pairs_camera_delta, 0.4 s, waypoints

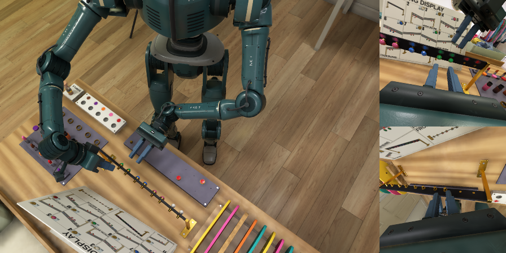R -270 131 937, 49 37 79, -75 -29 60, 17. L -192 111 1003, -58 79 -20, -81 -52 28, 23. Base. Camera 1037, -3 -48 -88

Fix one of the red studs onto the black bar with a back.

R: position x=+21 y=-60 z=+19 rotation rx=-15.2 ry=-13.6 rz=+13.3 | L: position x=+66 y=+14 z=+7 rotation rx=+23.7 ry=+10.3 rz=-10.1 | base forward=+0 left=+0 turn_left=+0.0
